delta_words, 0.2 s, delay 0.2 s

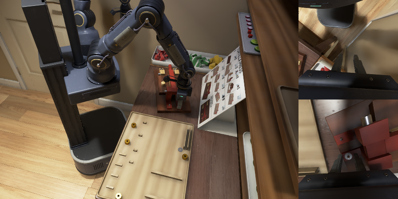R 187 789 779, 0 100 0, 22 0 98, 32. L -124 663 1303, 0 100 0, -40 0 92, 30. Base. Camera 1601, 2 70 71, 100 -3 0

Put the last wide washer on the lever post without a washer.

R left 3 up 40 near 42 tipaway 0 L right 0 B500500500
